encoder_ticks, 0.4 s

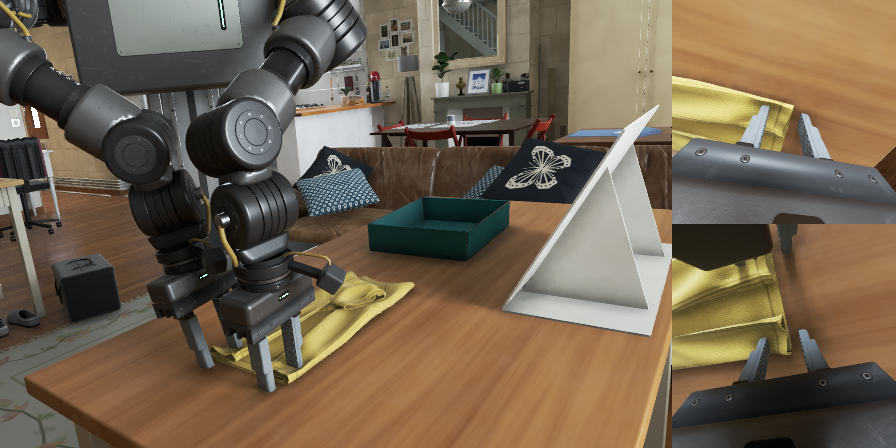R joints 76 1 -126 83 -42 -13 -48, 467 -8 16, 8 18 -98, 63 -77 -9, 42. L joints 73 -8 -125 44 -59 14 9, 551 62 15, -10 4 -99, 63 -77 -9, 42. Torso joints 836. Base. Camera 1136 11 338, -94 22 -24, 25 96 -8
2914,2058,614,2997,1572,1897,1507,42,2883,1958,622,2550,1371,2208,2151,42,836,0,0,2048

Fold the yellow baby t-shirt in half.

2910,2056,613,2990,1575,1897,1505,38,2881,1965,625,2554,1377,2206,2149,38,836,0,0,2048
